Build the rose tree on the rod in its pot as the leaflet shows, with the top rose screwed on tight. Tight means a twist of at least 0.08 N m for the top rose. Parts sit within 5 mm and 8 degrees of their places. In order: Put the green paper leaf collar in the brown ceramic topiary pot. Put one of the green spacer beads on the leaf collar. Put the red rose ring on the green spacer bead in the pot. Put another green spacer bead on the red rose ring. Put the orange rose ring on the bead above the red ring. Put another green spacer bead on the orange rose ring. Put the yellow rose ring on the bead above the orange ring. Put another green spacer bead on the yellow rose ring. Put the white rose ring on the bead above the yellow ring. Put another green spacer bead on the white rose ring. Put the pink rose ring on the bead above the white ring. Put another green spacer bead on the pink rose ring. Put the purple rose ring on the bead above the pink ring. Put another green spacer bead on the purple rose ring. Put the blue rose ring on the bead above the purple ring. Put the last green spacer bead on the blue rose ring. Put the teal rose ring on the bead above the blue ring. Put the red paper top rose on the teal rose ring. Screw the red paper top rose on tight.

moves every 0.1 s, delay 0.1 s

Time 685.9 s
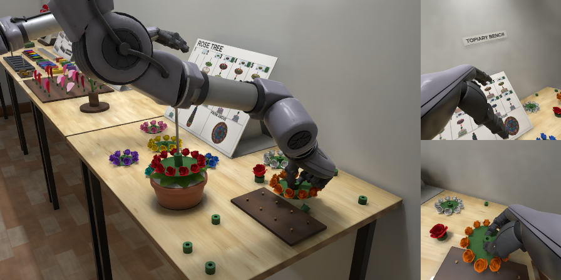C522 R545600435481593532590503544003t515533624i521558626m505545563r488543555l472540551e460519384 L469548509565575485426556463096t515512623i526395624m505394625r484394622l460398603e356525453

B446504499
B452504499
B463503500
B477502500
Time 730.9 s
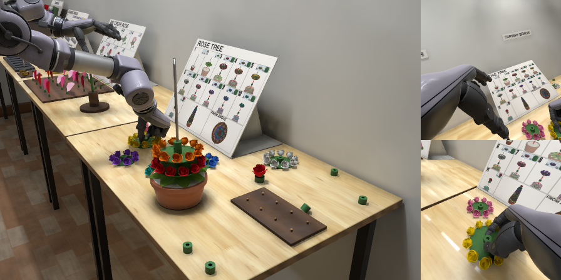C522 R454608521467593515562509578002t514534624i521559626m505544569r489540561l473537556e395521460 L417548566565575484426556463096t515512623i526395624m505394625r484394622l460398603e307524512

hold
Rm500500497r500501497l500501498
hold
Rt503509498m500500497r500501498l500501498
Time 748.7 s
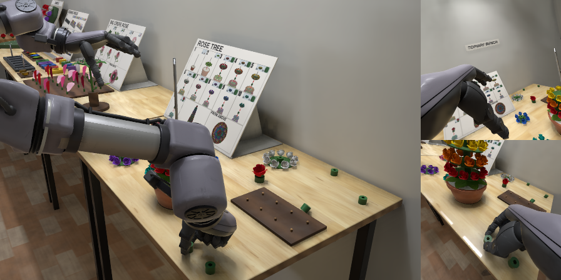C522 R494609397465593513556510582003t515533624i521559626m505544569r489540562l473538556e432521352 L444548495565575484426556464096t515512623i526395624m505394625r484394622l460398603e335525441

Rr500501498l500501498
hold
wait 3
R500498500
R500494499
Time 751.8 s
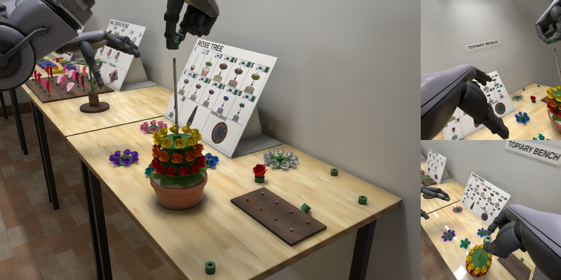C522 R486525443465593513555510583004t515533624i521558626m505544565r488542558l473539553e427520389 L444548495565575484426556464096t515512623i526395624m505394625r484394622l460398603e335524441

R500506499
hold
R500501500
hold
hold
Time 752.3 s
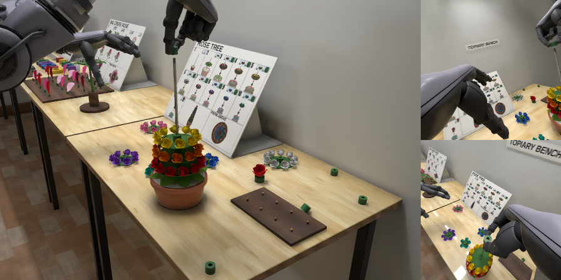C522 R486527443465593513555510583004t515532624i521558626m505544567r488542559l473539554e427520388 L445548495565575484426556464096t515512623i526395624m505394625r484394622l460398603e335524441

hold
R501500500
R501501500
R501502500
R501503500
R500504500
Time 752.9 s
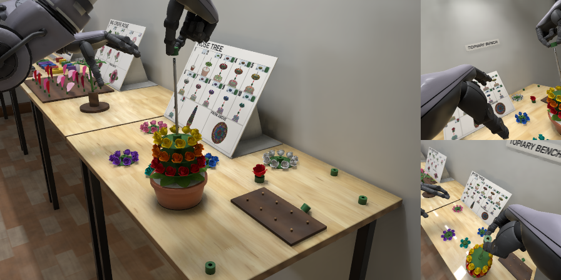C522 R487528443465593513555510583004t515532624i521558626m505544567r488542559l473539554e427520388 L444548495565575484426556464096t515512623i526395624m505394625r484394622l460398603e335524441

R499505500
R500505500
R501505500
R501505500
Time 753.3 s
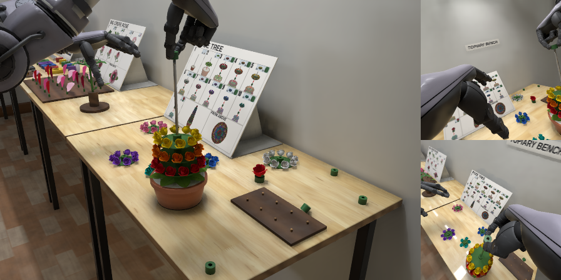C522 R487530443465593513555510583004t515532624i521558626m505544567r488542559l473539554e426521387 L445548495565575484426556464096t515512623i526395624m505394625r484394622l460398603e335524441

R500504500
hold
R500501499
hold
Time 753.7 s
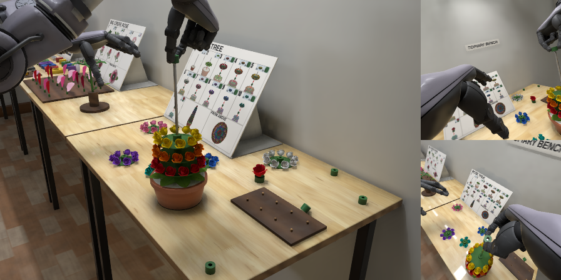C522 R487531443465593513555510583004t515532624i521558626m505544567r488542559l473539554e426521387 L444548495565575484426556464096t515512623i526395624m505394625r484394622l460398603e335524441

R500500500
R500501500
R500506500
R500514500
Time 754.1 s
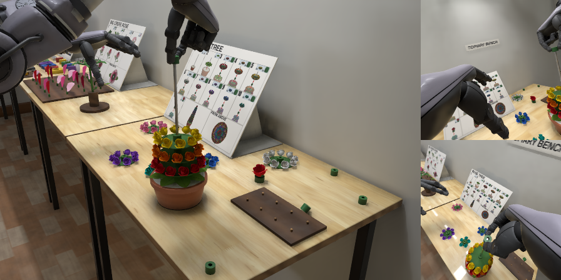C522 R487533443465593513555510583004t515532624i521558626m505544567r488542559l473539554e425521387 L445548495565575484426556464096t515512623i526395624m505394625r484394622l460398603e335524441

R498524500
R497531500
R499536499
R500538498
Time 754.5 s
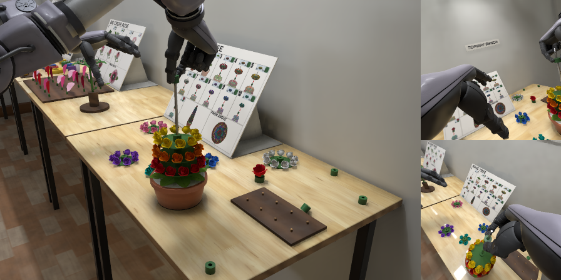C522 R486545443465593512555510583004t515533624i521558626m505544567r488542559l473539554e421523384 L445548495565575484426556464096t515512623i526395624m505394625r484394622l460398603e335524441

R500540497
R498541498t501507498i499493498
R498538499t501507498i499491497m500500499r500500499
R498533499t501508498i499490497m500500498l500501499
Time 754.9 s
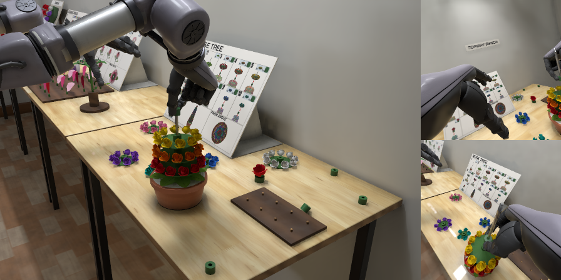C522 R486564442465593513555510583003t514534624i522559626m505544567r488542559l473539554e419524381 L445548495565575484426556464096t515512623i526395624m505394625r484394622l460398603e335524441

R499524499i499489496m500500497r500501498
R499516499r500501498l500501498
R499509499m500501498r500501498
Rt503508498
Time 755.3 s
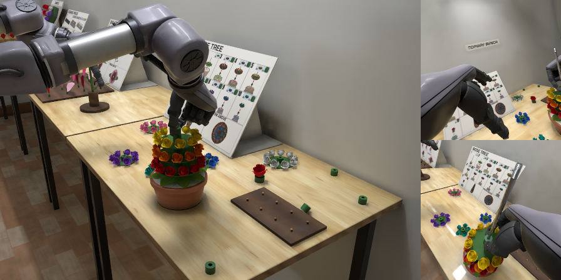C522 R486570442465593513555509583003t514534624i521559626m505545564r488543557l472540552e418524380 L445548495565575484426556464096t515512623i526395624m505394625r484394622l460398603e335524441

hold
hold
Rt501504499i499495498
Rt499500500i500499500
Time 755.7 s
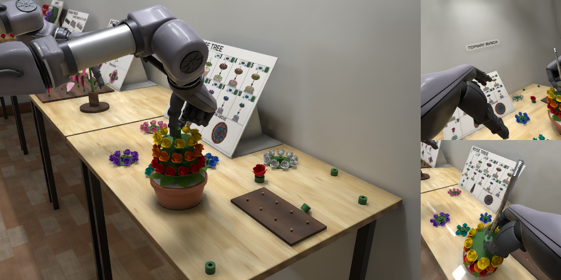C522 R486570442465593513555509583003t514534624i522559626m505545563r488543556l472540551e418524380 L445548495565575484426556464096t515512623i526395624m505394625r484394622l460398603e335524441

Rt500499500i500501500
hold
Rt500498500
Rt500498500i500500499
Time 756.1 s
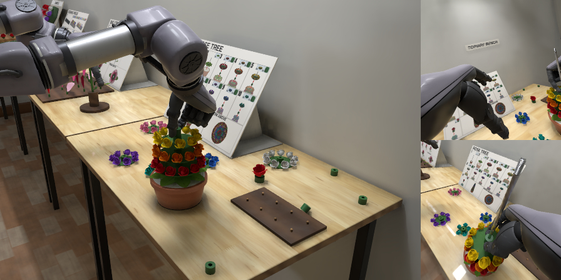C522 R486570442465593513555510583006t514533624i522562626m505545563r488543556l472540551e418524380 L444548495565575484426556464096t515512623i526395624m505394625r484394622l460398603e335525441

Rt500495500i500504499m500500501r500500501
Rt501493500i501508499m500499505r500498504l500499504
Rm500498507r500499505l501498505
Ri500503500m500499508r500499505l501498506
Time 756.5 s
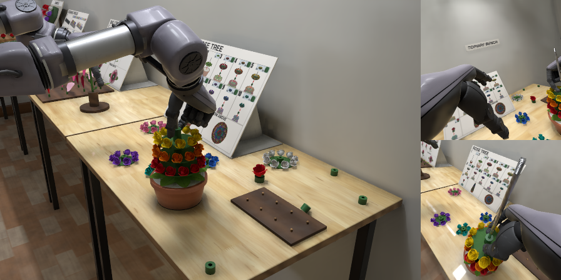C522 R486570442465593513555510583015t515526624i522569625m505544569r488541561l473538556e418524380 L445548495565575484426556464096t515512623i526395624m505394625r484394622l460398603e335525441

Rr500499505l500499504
Rm500500503r500499504l500500503
Rm500500502r500499503
Rl500500501
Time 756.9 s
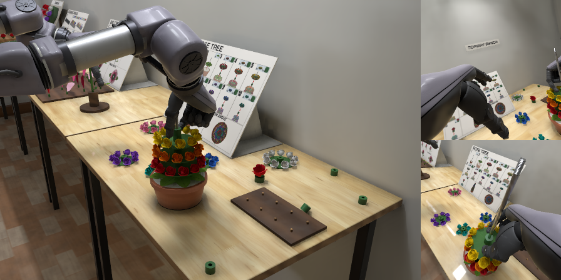C522 R486570442465593513555510583016t515525624i522568625m505544574r489540566l473538559e418524380 L445548495565575484426556464096t515512623i526395624m505394625r484394622l460398603e335524441

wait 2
R504487499t500495500i500504500
R509474496t501492500i501508500
R515467493t500489500i501510500
R518465492500499499500t500489500i501511500
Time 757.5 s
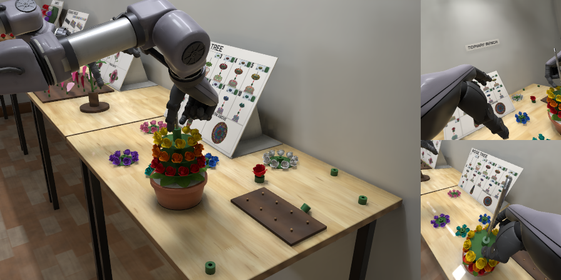C522 R488563441465593513555509583024t515520624i523574625m505544574r489540566l473538559e422524379 L444548495565575484426556464096t515512623i526395624m505394625r484394622l460398603e335524441

R512459495500497497500t500488500i501511500
R504453499500496496500t500488500i501511500
R499452501500496496500t500489500i501511500
R498451500501495496500t500489500i501511500
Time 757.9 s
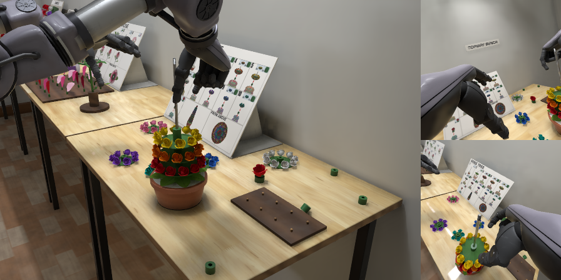C522 R493544439470595511552507585046t515505624i524588625m505544574r489540566l473538559e427522380 L444548495565575484426556464096t515512623i526395624m505394625r484394622l460398603e335525441

R499451499501495495500t500489500i501511500
R500455500500496495500t500491500i501508500
R500472501500497498500
hold
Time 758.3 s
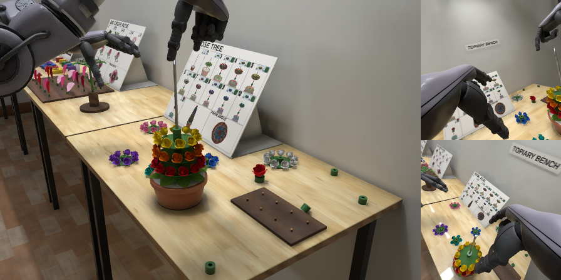C522 R492524439476597511547502588066t515492624i525601625m505544574r489540566l473538559e432520384 L445548495565575484426556464096t515512623i526395624m505394625r484394622l460398603e335524441

R500500499
hold
B501500500
B506499500
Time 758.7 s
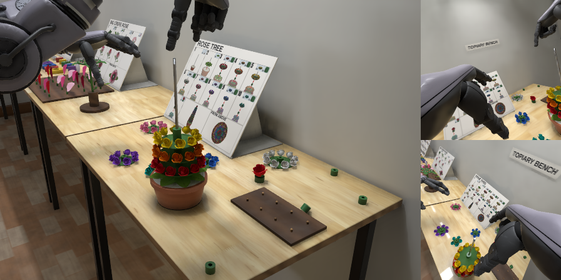C522 R492523439475596510547502588066t515491624i525601625m505544574r489540566l473538559e433520383 L444548495565575484426556464096t515512623i526395624m505394625r484394622l460398603e335524441

B517497500
B529494500
B540492500
B548490499
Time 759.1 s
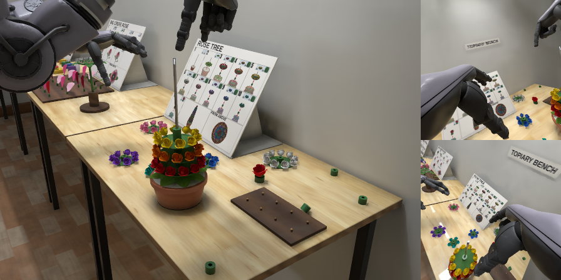C522 R501523443475596511547502588066t515491624i525601625m505544574r489540566l473538559e444520388 L453548498565575484426556464096t515512623i526395624m505394625r484394622l460398603e346524446

B555488499
B559487499
B563486500
B562487500
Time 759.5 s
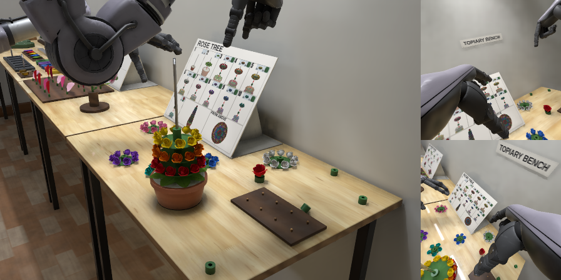C522 R525523452475596511547502588066t515491624i525601625m505544574r489540566l473538559e469520397 L477548507565575484426556464096t515512623i526395624m505394625r484394622l460398603e371524456

B559488499
B554489499
B546490500
B537492500
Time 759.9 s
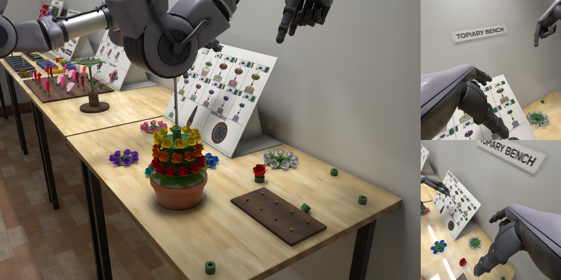C522 R552523462476596511547502588066t515491624i525601625m505544574r489540566l473538559e491520406 L504548518565575484426556464096t515512623i526395624m505394625r484394622l460398603e394525465

B527494500
B516497500
hold
hold
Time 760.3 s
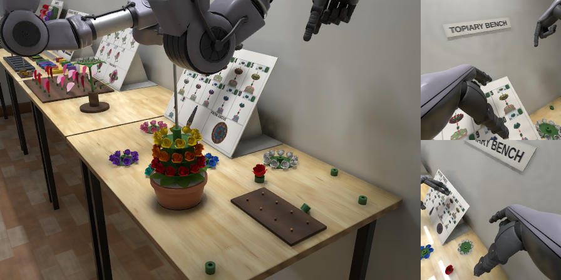C522 R559523465475596511547502588066t515491624i525601625m505544574r489540566l473538559e499520409 L512548521565575484426556464096t515512623i526395624m505394625r484394622l460398603e401525468

hold
hold
hold
hold
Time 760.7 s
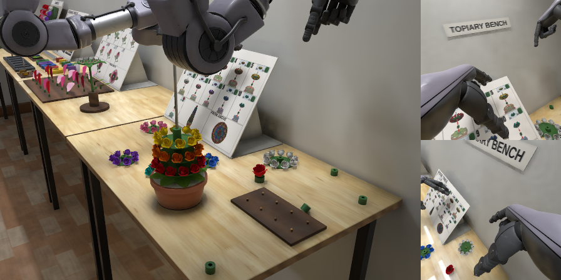C522 R558523465475596511547502588066t515491624i525601625m505544574r489540566l473538559e499520409 L511548521564575484426556464096t515512623i526395624m505394625r484394622l460398603e401524468

hold
R503520503
R507541506
R508549506
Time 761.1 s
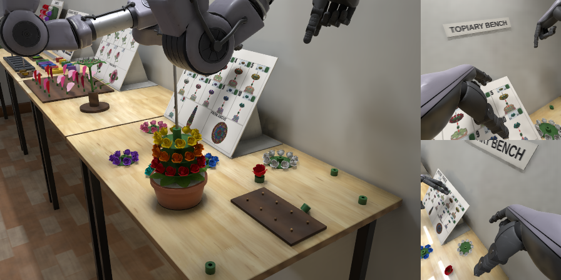C522 R560532466475596510547503588066t515491624i525601625m505544574r489540566l473538559e497520409 L511548521564575484426556464096t515512623i526395624m505394625r484394622l460398603e401525468

R509550506
R508549506
R506549506
R505550505
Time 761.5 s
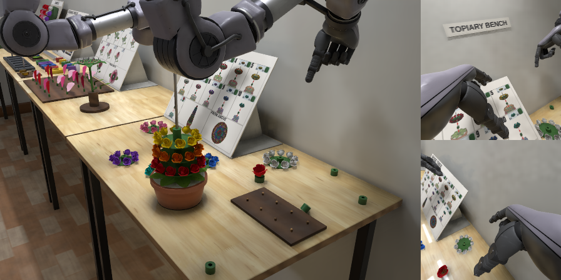C522 R563551469475596510547503588066t515491624i525601625m505544574r489540566l473538559e494521408 L511548521564575484426556464096t515512623i526395624m505394625r484394622l460398603e401524468

R505551505
R503549507
R500545509
R495543511
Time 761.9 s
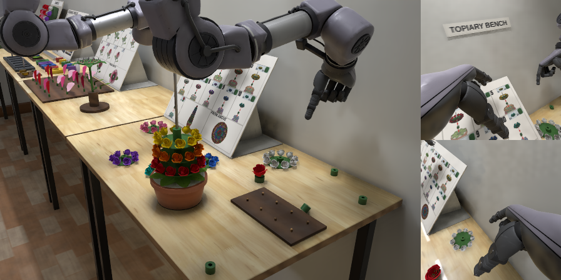C522 R565572471475596510547503588066t515491624i525601625m505544574r489540566l473538559e495521410 L511548521564575484426556464096t515512623i526395624m505394625r484394622l460398603e401524468

R490542512
R488542513500500499500
R487541515
R487532518
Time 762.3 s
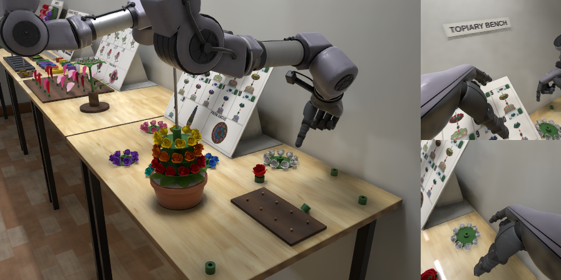C522 R560591477475596510547503588066t515491624i525601625m505544574r489540566l473538559e495519416 L511548521564575484426556464096t515512623i526395624m505394625r484394622l460398603e401524468

R486523520
R485518521
R486515519
R492509512
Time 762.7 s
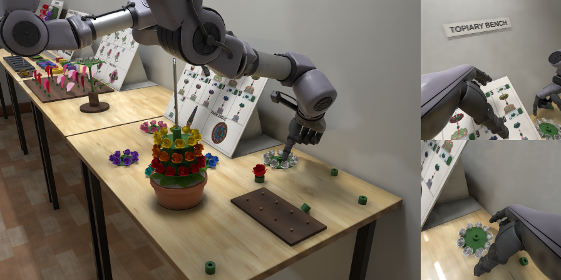C522 R554601485475596510547503588066t515491624i525601625m505544574r489540566l473538559e495517423 L511548521564575484426556464096t515512623i526395624m505394625r484394622l460398603e401524468

hold
hold
hold
hold
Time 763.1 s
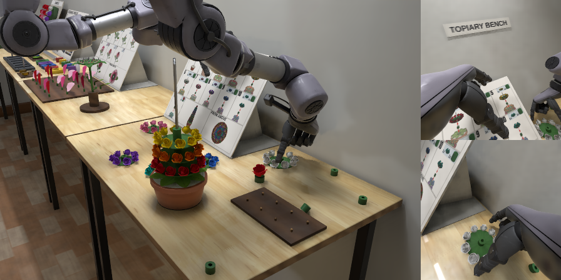C522 R553603487475596510547502588066t515491624i525601625m505544574r489540566l473538559e495516424 L511548521564575484426556464096t515512623i526395624m505394625r484394622l460398603e401524468

hold
R501505501
R503509502
R503508502
R502507500
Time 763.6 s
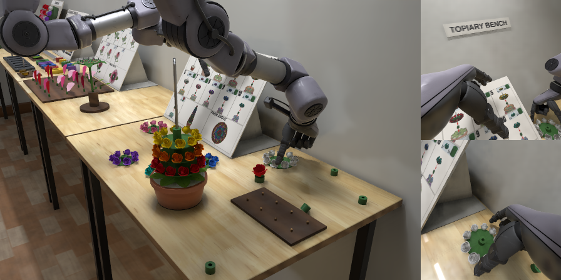C522 R554605488475596510547502588066t515491624i525601625m505544574r489540566l473538559e499514425 L511548521564575484426556464096t515512623i526395624m505394625r484394622l460398603e401524468

R501509500
R501508501
R501504501
hold
